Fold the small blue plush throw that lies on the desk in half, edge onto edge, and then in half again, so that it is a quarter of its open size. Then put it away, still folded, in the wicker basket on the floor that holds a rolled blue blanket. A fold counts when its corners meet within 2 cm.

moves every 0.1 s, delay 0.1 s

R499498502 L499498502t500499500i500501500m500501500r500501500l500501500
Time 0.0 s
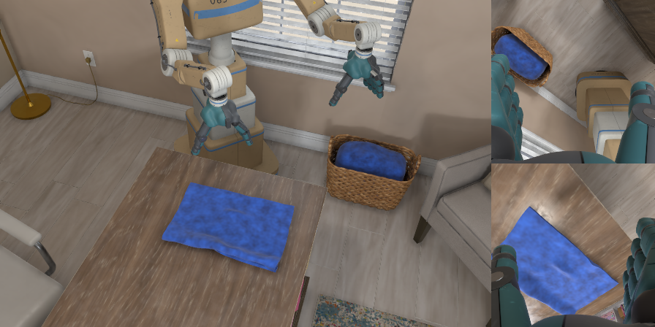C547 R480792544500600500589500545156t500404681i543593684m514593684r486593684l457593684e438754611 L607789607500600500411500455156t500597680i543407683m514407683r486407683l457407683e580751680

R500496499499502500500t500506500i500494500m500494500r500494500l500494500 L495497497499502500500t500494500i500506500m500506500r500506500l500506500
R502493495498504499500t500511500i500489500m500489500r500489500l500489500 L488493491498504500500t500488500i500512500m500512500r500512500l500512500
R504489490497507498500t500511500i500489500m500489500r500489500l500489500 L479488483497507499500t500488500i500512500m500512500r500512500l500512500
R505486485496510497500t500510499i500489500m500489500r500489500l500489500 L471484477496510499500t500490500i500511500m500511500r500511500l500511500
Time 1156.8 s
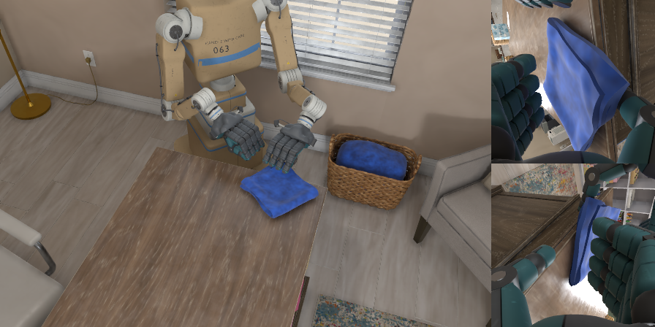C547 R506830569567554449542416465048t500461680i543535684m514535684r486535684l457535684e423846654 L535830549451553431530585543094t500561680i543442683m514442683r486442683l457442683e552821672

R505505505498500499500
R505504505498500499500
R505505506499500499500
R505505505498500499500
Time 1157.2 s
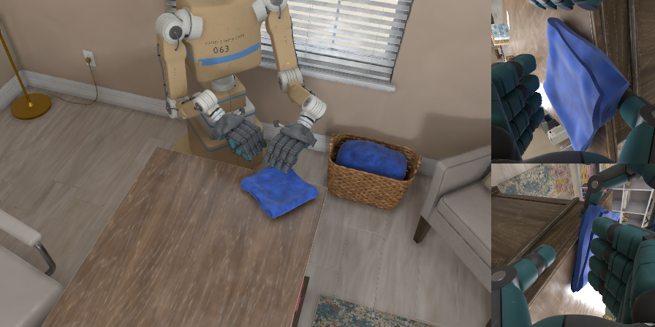C547 R508833571567552447541414468048t500461680i543535684m514535684r486535684l457535684e427848661 L535830549451553431530585543094t500561680i543442683m514442683r486442683l457442683e552821672

R505505505498500499500
R504504505499500499500
R503502504
hold
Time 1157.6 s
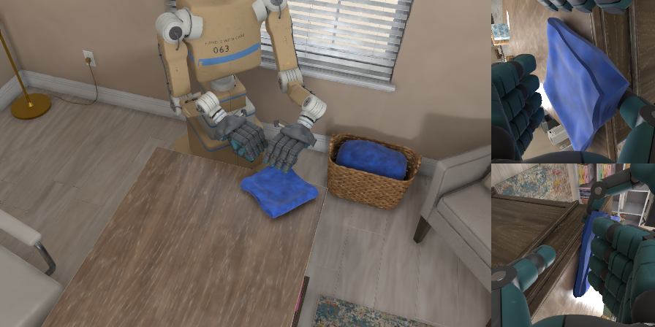C547 R510836572568550446539413469048t500461680i543535684m514535684r486535684l457535684e430849667 L535830549451553431530585543094t500561680i543442683m514442683r486442683l457442683e552821672

R500498501
hold
Rt500497500i500503500m500503500r500503500l500503500 Lt500497500i500503500m500503500r500503500l500503500
R499498502t500492500i500509500m500509500r500509500l500509500 L500500501502500499500t500492500i500509500m500509500r500509500l500509500
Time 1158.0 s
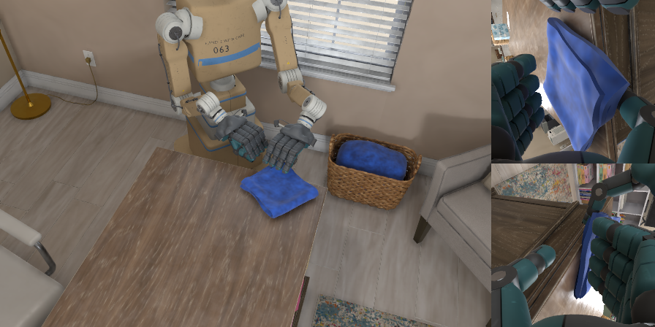C547 R510836572568550446539413469048t500461680i543535684m514535684r486535684l457535684e430849667 L535830549451553431530585543094t500561680i543442683m514442683r486442683l457442683e552821672

R498497502t500486500i500514500m500514500r500514500l500514500 L500501501504501497500t500488500i500512500m500512500r500512500l500512500
R498497502t500483500i500517500m500517500r500517500l500517500 L499501500505501496500t500488500i500512500m500512500r500512500l500512500
R498497502 L498501500506501496500t500488500i500512500m500512500r500512500l500512500
R497497502 L498501500507501495500t500489500i500505500m500505500r500505500l500505500
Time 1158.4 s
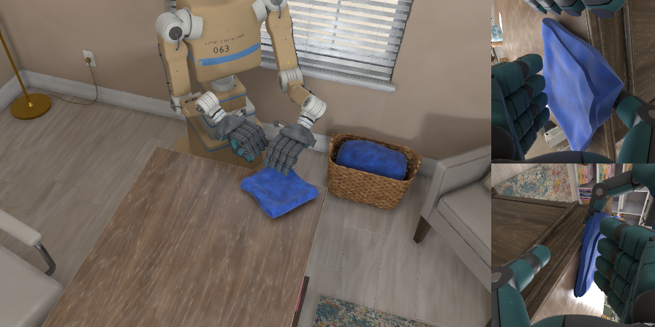C547 R509835573568550446539413469075t500449680i543550684m514550684r486550684l457550684e429849666 L535831548453559434534581548072t500552681i543454683m514454683r486454683l457454683e551818669

R497496502 L498501500507501495500t500495500i500505500m500505500r500505500l500505500
R497496502 L498501500508501495500t500495500i500503500m500503500r500503500l500503500
R498497502 L498501500508501494500t500496499
R498497502 L498500500508501494500t500498500
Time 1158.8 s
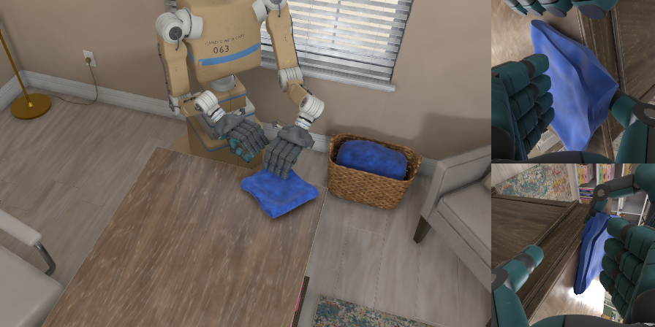C547 R508834573568550446539413469085t500443680i543554684m514554684r486554684l457554684e427849666 L534833548457569443541572556059t500545681i543460684m514460684r486460684l457460684e550812663

R498497503 L499501501508501494500t500495499i500502500m500502500r500502500l500502500
R498497503 L499501501507501494500t500499500i500501500m500501500r500501500l500501500
R498496502 L499501501507501494500
R497496502 L499501501507500495500
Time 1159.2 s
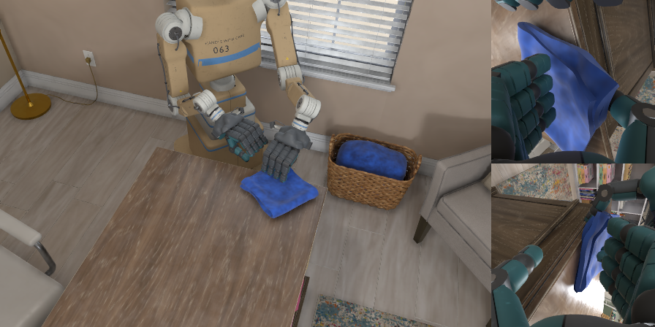C547 R507834573568550446539413469085t500443680i543554684m514554684r486554684l457554684e426849666 L534835547463579452548561563055t500542680i543461684m514461684r486461684l457461684e549805658

R497496502 L499500501506500495500
R498497502 L499499501505501496500
R498497502 L499498501504501497500
L500498502502500498500
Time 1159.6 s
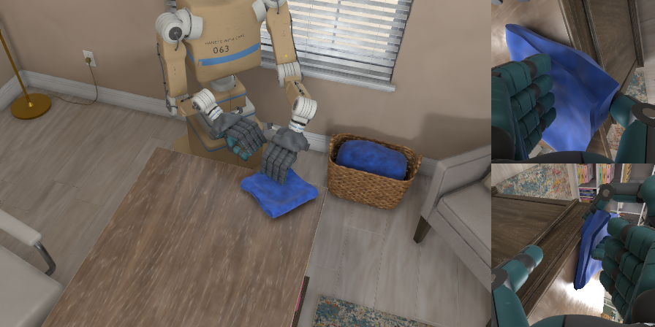C547 R506833574568550447539413469085t500443680i543554684m514554684r486554684l457554684e424848665 L533836547468586459553552567055t500542680i543461684m514461684r486461684l457461684e547799654

L500498502
hold
hold
hold
L501497503497501502500
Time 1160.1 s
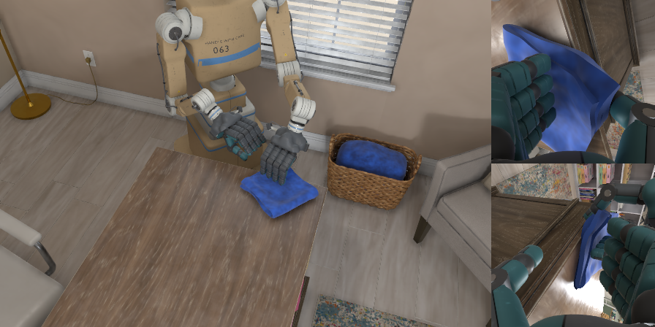C547 R505833574568550447539413469085t500443680i543554684m514554684r486554684l457554684e424848665 L533836547469586460553550568055t500542680i543461684m514461684r486461684l457461684e547798654

L501496504494501505500
L502496505492501507500
L502496505491501507500
L502496505490501508500
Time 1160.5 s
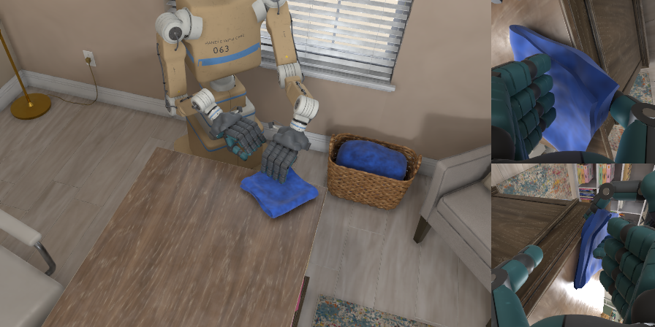C547 R505833574568550447539413469085t500443680i543554684m514554684r486554684l457554684e424848665 L534835548462580453550560562055t500542680i543461684m514461684r486461684l457461684e550806659

L502496505489501509500
L503496506488502510500
L503496506487502510500
L504497506487502511500
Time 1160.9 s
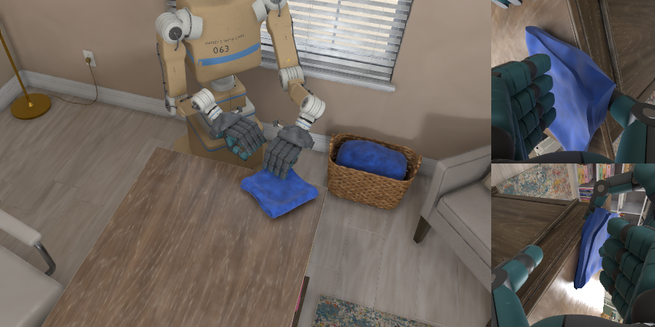C547 R505833574568550447539413469085t500443680i543554684m514554684r486554684l457554684e424848665 L535833549451565442542576550055t500542680i543461684m514461684r486461684l457461684e553816667

L504497506488502511500
L503497506488502511500
L503497506487501511500
L504498506488501510500
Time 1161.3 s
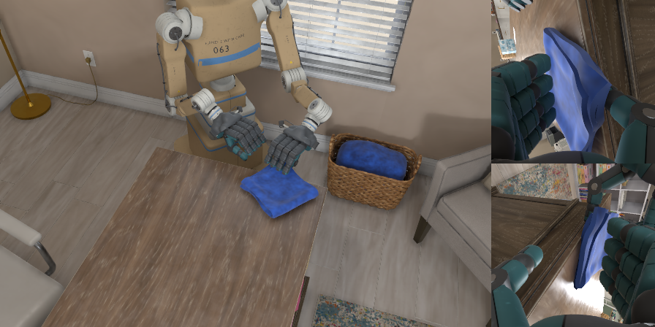C547 R505833574568550447539413469085t500443680i543554684m514554684r486554684l457554684e424848665 L536832551440545433530590533055t500542680i543461684m514461684r486461684l457461684e556823675

L504498506489502510500
R500498501 L503498506490502509500
L503499505491501508500
L502499504492501507500
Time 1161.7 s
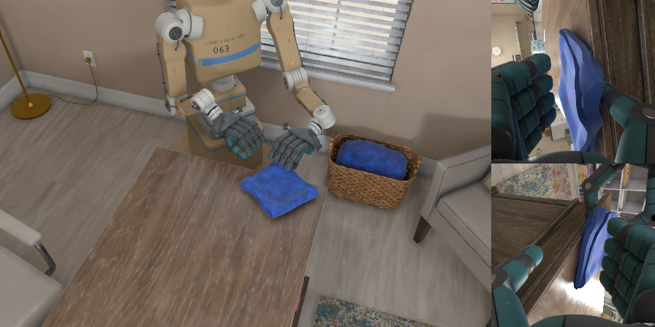C547 R505833574568550447539413469085t500443680i543554684m514554684r486554684l457554684e424848665 L537831553434524429517597518055t500542680i543461684m514461684r486461684l457461684e558826680

L502499504493501506500
L501498503496500504500
hold
hold
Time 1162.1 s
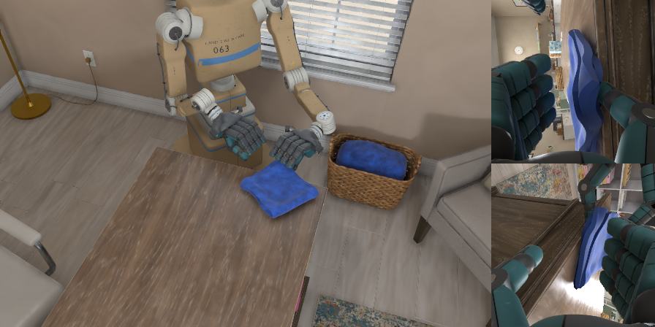C547 R505833574568550447539413469085t500443680i543554684m514554684r486554684l457554684e424848665 L538831554432514428509599510055t500542680i543461684m514461684r486461684l457461684e559827681

hold
hold
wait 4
R499488497501499502500 L499499502t500495500i500505500m500505500r500505500l500505500
R498478492502498504500 L499501502
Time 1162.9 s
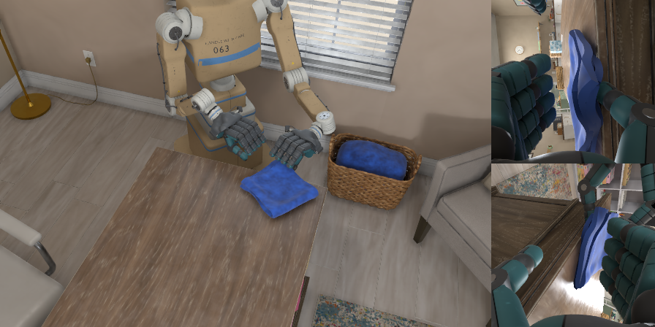C547 R505831573568551447540414469086t500443680i543554684m514554684r486554684l457554684e423848662 L538831554432514428509599510054t500542680i543462684m514462684r486462684l457462684e559827681

R498470486504498505500 L500502501i500505500m500505500r500505500l500505500
R499468481505498507500 L500502501t500495500i500505500m500505500r500505500l500505500
R503468476505498508500 L500500502t500499500i500501500m500501500r500501500l500501500
R506471474505498507500 L500500502t500495499i500502499m500502499r500502499l500502499
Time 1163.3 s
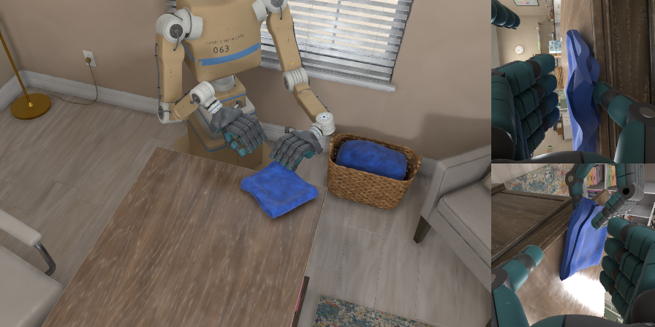C547 R505819565564561453549421465086t500443680i543554684m514554684r486554684l457554684e420837635 L538833554432514428509599510044t500537680i543468684m514468684r486468684l457468684e558827681

R510476471505497507500 Lt500498500i500501500m500501500r500501500l500501500
R513481469504497507500 L500498502t500496500i500502500m500502500r500502500l500502500
R515484468503498506500 Lt500492498i500504499m500504499r500504499l500504499
R517487469503498506500 Lt500499500i500501500m500501500r500501500l500501500
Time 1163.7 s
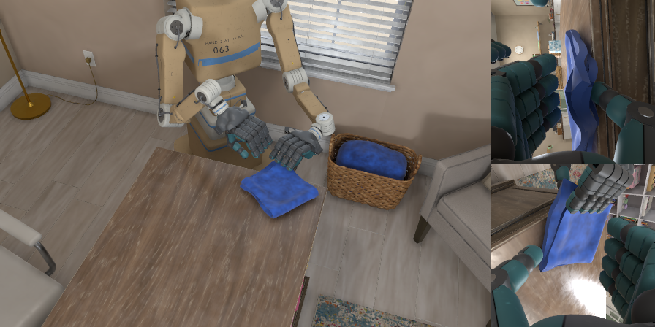C547 R510812551559570461558429461086t500443680i543554684m514554684r486554684l457554684e427822615 L538833554432514428509599510039t500534680i543469683m514469683r486469683l457469683e558827682

R520490471503498506500 L500498502i500499500m500499500r500499500l500499500
R524492473503498505500
R528495476503498505500
R532497479502499505500
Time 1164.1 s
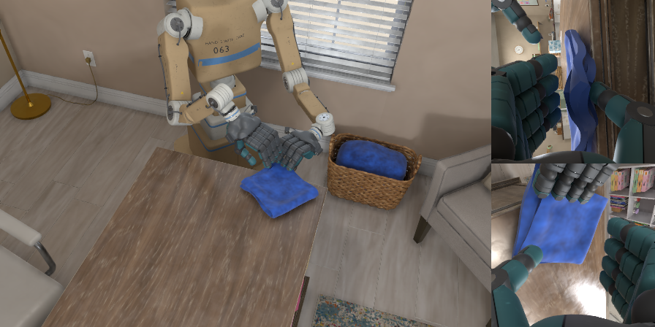C547 R520809538554578468566437459086t500443680i543554684m514554684r486554684l457554684e441809606 L538833554432514428509599510039t500534680i543469683m514469683r486469683l457469683e558827682

R535500484501499504500
R535502487501499504500
R535504488501499504500
R536505488500500503500
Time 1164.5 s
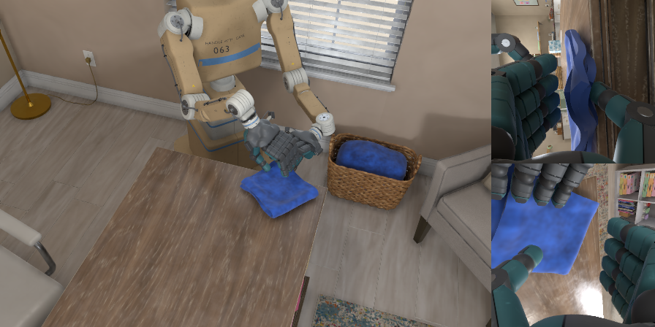C547 R535810530549582472571443458086t500443680i543554684m514554684r486554684l457554684e456797603 L538833554432514428509599510039t500534680i543469683m514469683r486469683l457469683e558828682

R534510492500500502500
R531515496500499502500
R524515498
R516512501499500500500
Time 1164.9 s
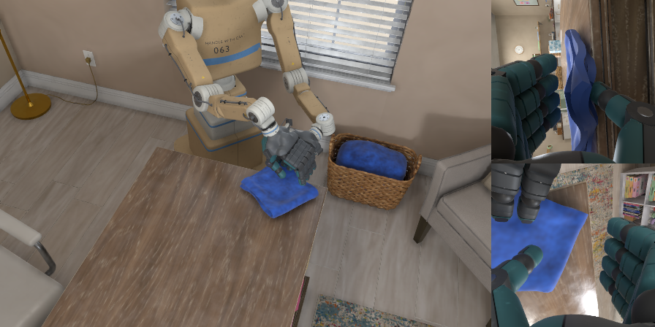C547 R548816526546585474573447458086t500443680i543554684m514554684r486554684l457554684e467787604 L538833554432514428509599510039t500534680i543469683m514469683r486469683l457469683e558828682

R509511503
R506510504
R505509505499500500500
R504508504
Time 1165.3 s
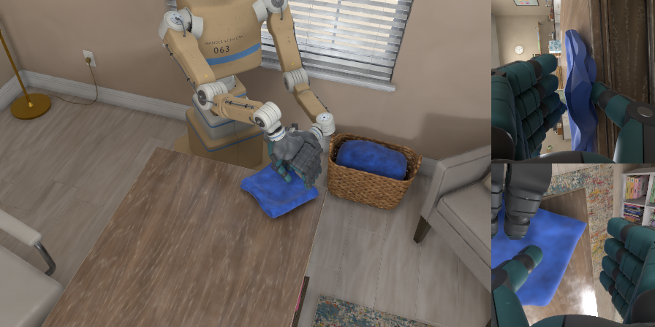C547 R552821527546585473573447458086t500443680i543554684m514554684r486554684l457554684e470788606 L538833554432514428509599510039t500534680i543469683m514469683r486469683l457469683e558828682

R504508504
R503507504
R502504504
hold
